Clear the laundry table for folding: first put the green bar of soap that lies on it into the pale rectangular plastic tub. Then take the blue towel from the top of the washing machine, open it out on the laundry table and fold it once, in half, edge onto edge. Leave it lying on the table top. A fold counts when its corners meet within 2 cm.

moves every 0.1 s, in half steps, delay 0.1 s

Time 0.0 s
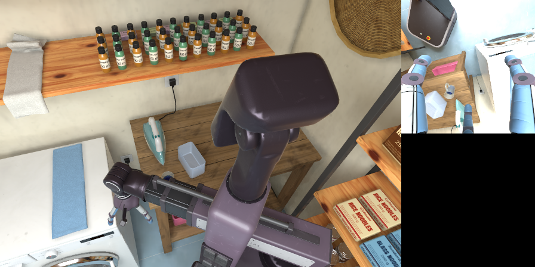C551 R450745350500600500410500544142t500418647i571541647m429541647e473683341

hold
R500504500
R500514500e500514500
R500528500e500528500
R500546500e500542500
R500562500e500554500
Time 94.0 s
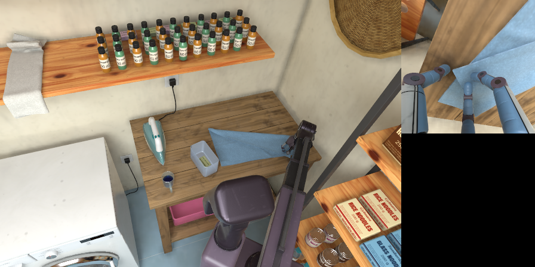C551 R642809470494599514463484592033t500453647i512507647m488507647e635748438

hold
Rt500510500
Rt500521501
hold
hold
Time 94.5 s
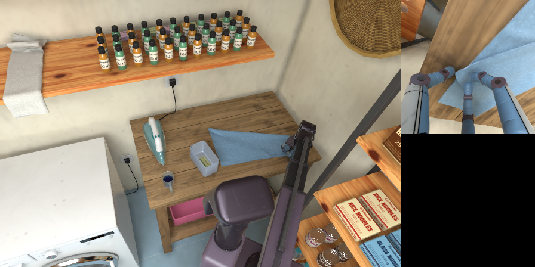C551 R642809470494599514463485592022t500471647i512507647m488507647e635749438

hold
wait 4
Rt500507499i495497500m505497500
hold
Rt500507500i495497500m505497500
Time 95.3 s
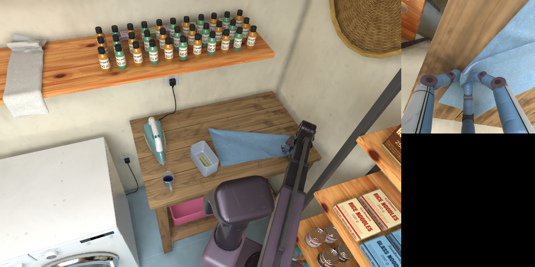C551 R642809470494599514463484592018t500476647i511506647m489507647e635749438

Rt500505500i494497499m505497499
Rt500505500i494497499m506497499
Rt500506499i494497499
Rt500506500i494496499m505497500
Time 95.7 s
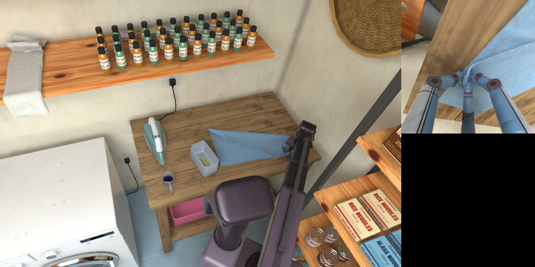C551 R642809470494599514463484592004t500484647i506504648m494503647e635749438

Rt500507499m505497499
Rt500503498i495497497m503498498
Rt500518491i477487484m521488485
R500496500t500530481i464479467m534480468
R500482500t500537474i458476453m541477455e500482500
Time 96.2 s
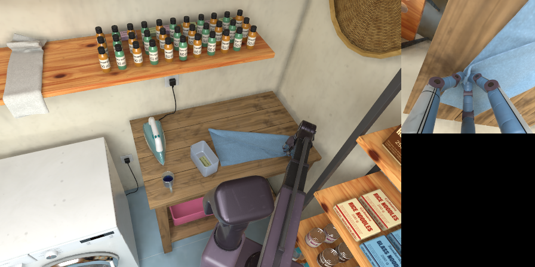C551 R642809470494599514463484592001t500486648i505503648m495503648e635749438

R500468500e500468500
R500460500e500460500
R500466500e500466500
hold
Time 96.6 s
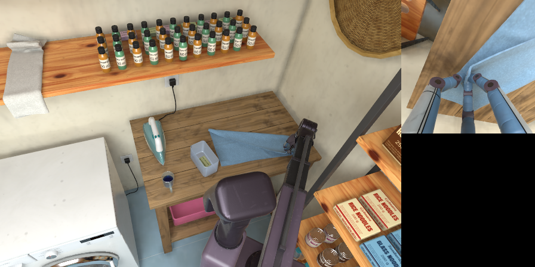C551 R642805470494599514463484592000t500487647i505503648m496502647e635745438

hold
hold
hold
R502496503508500498500
R501494506517500497500
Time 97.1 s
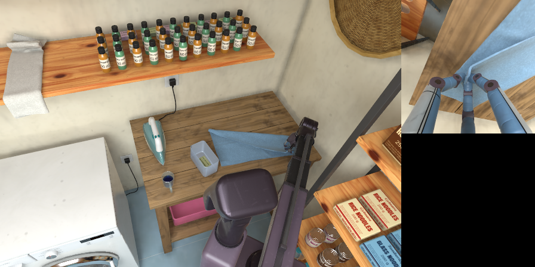C551 R642803470494599514463484592000t500487647i505503648m496502647e635743438

R502488511529502489500
R500482516535502481500
R499476522536504471500
R499472529534506463500
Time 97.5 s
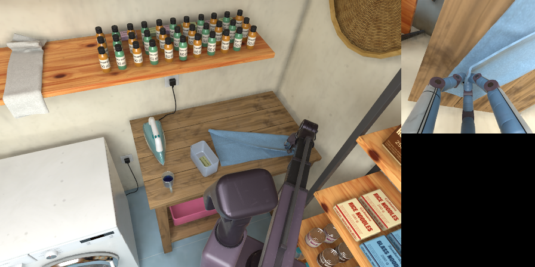C551 R642802472498597525463476590000t500487647i505503648m496502647e633743433

R501468537530506458500
R501462548530506458500
R504454568533506461500
R508448589537504468500
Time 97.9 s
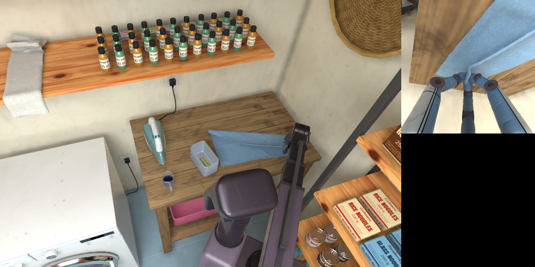C551 R643797478520588542459468586000t500487647i505503648m496502647e621742429

R510450609535502474500
R513456621531500481500
R516468629522500486500
R516480633
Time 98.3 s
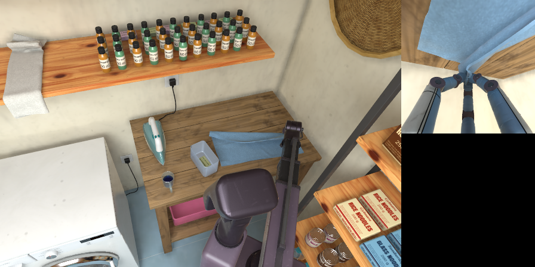C551 R645790492531577555456460581000t500488647i505503648m496503647e618742434

R517496635502500499500
R517510635493500504500
R519526634483500510500i458476454
R517538631473500517500
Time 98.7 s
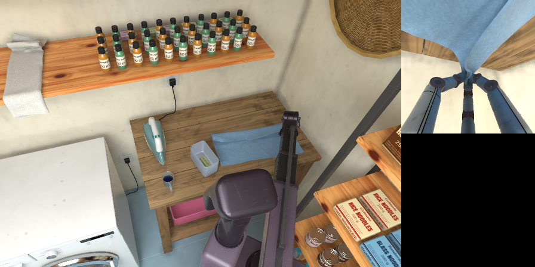C551 R647788512533574558455458579000t500488647i505503648m496503647e620743452

R517548619464500522500
R515552606458500523500
R513550586455500525500
R511546571453498527500
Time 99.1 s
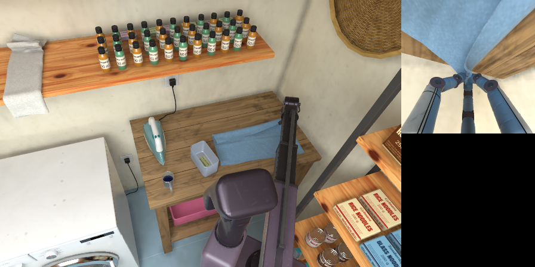C551 R649796532524587543459469586000t500488647i505503648m496503647e628743485

R507540554451500528500
R507532542453500527500
R507522531458500523500
R505514520468500520500
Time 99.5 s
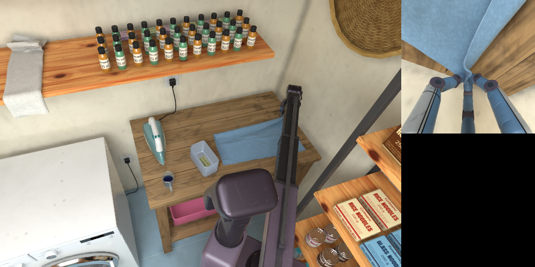C551 R650802539513596523462484591000t500487647i505503648m496502647e635742501

R503508512478500514500
Rm540477456
hold
hold
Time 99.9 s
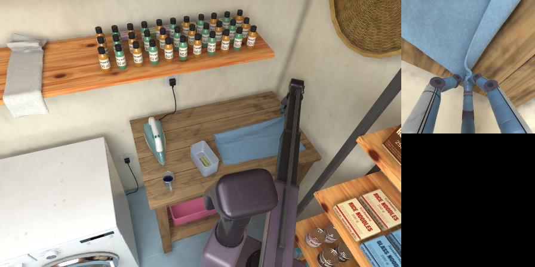C551 R650804542505599509463494593000t500487647i505503648m496502647e640742512

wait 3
Rt500530479i463479461m535480463
Rt500507492i486492485m512493486
Rt500478499i519511498m480512499
Rt500471500i529517499m467520500
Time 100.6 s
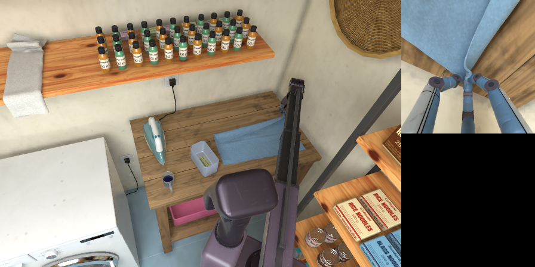C551 R650804542504600508463494593001t500486646i505503647m495503646e640742513

Rt500466501i538523500m461523501
Rt500482501i525515501m476514501
Rt500494500i511507500m491505500
Rt500501500i501501500
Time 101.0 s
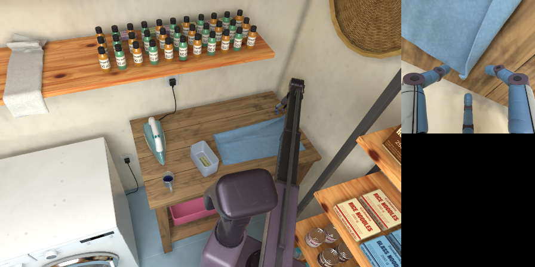C551 R650804542504600508463494593077t500453647i540523646m460523647e640742513

Rt500502500m501499500
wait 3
R500496500
R500488500e501488502
R500480500e501480502
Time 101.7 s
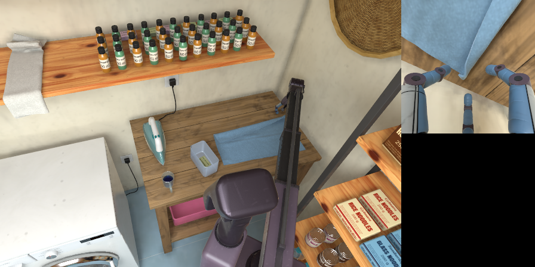C551 R650804542504600508463494593075t500455647i539523646m461523647e640742513

R500478500e501480502
hold
hold
hold
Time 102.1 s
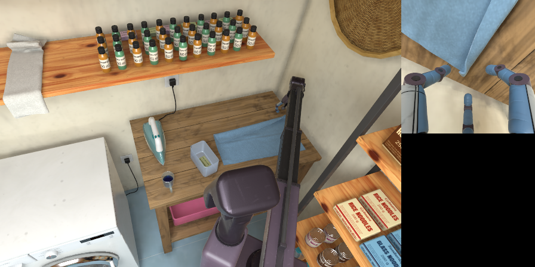C551 R650801542504600508463494593075t500455647i539523646m461523647e640739513

hold
R482500490500504500500
R459500478500508500500
R423500463499514503500
R396500449499520503500
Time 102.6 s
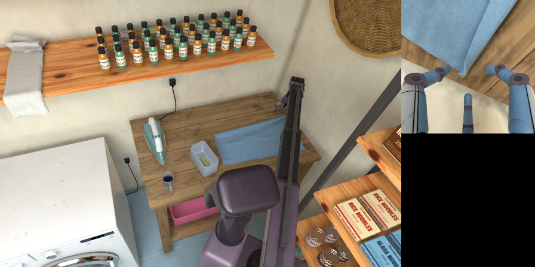C551 R648801541504600508464494593075t500455647i539523646m461523647e638739512

R376500440499524503500
R366500434499526503500
R365500433499528503500
R364500431500528504500
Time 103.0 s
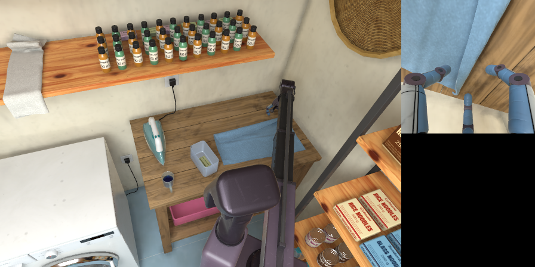C551 R632801533504600507475494597075t500455647i539523646m461523647e623739504

R365500433500528504500
R365500433500528504500
R363500434499526503500
R365500433499526503500
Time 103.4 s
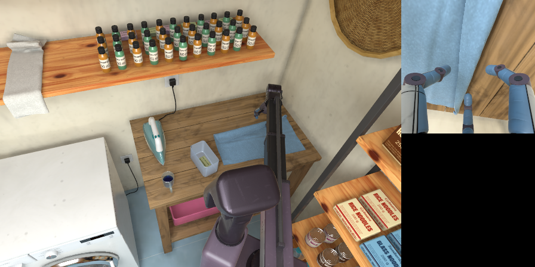C551 R612801522503600507489493599075t500455647i539523646m461523647e605739493

R365500433499526503500
R364500431499528503500
R365500433499528503500
R365500433499528503500
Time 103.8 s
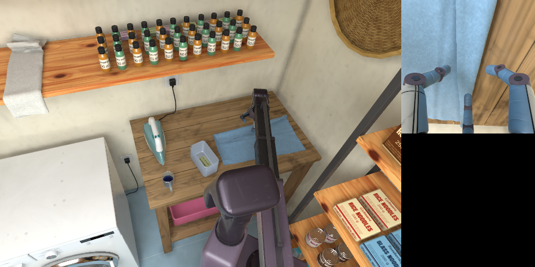C551 R591801512503600506503494600075t500455647i539523646m461523647e587739483

R363500434500526504500
R363500434500526504500
R363500434500526504500
R368500433499526503500
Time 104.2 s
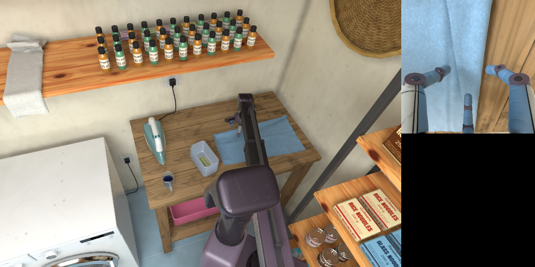C551 R571801502503600506517494598075t500455647i539523646m461523647e570739473

R385500442499524503500
R408500453499520503500
R439500469
hold
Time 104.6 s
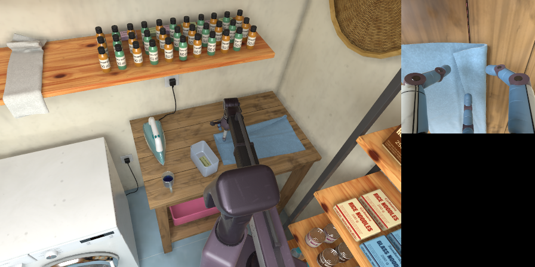C551 R552801493502600506530494595075t500455647i539523646m461523647e554739464

hold
hold
hold
hold
Ri487492501m514492501
